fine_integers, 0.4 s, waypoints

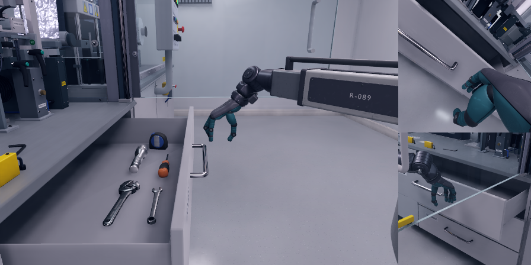R 676 -30 304, 0 -1 -100, 75 66 0, 51, tips 15 17 121, 21 82 123, 4 83 122, -12 85 120, -28 87 105. Camera 92 663 597, 68 -68 -29, -71 -71 0
67561,-2970,30442,12995,28587,-86,5051,1519,1674,12141,2114,8178,12348,407,8271,12232,-1239,8547,11955,-2799,8718,10492

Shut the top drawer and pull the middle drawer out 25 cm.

71094,1218,28981,12787,28651,10,5990,1437,922,12216,2115,8478,12348,401,8485,12299,-1242,8528,11955,-2799,8618,10492
